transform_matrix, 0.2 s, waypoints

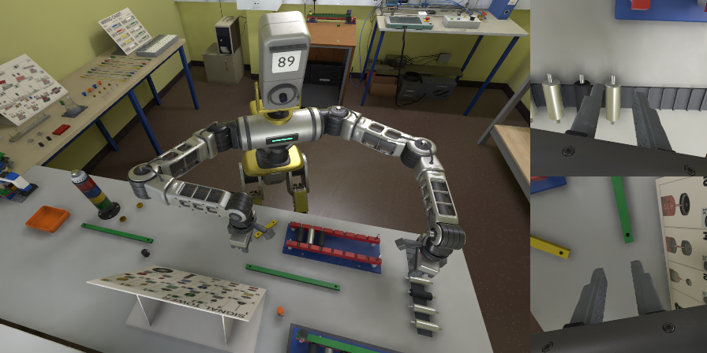R 400 -179 928, 0 0 -100, 92 -40 0, 28. L 551 332 865, 0 0 -100, -82 58 0, 33. Base. Camera 779 -160 1665, -66 9 -74, 18 98 -4
right matrix: 0.403 0.915 0.001 0.400 0.915 -0.403 -0.001 -0.179 0.000 0.002 -1.000 0.928; gripper: 0.028
left matrix: -0.575 -0.818 -0.004 0.551 -0.818 0.575 -0.004 0.332 0.006 0.002 -1.000 0.865; gripper: 0.033
base: 0.000 0.000 0.000

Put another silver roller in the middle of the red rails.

right matrix: 0.403 0.915 0.001 0.400 0.915 -0.403 0.000 -0.180 0.000 0.001 -1.000 0.928
left matrix: -0.434 -0.901 0.002 0.571 -0.901 0.434 0.003 0.360 -0.003 0.000 -1.000 0.855
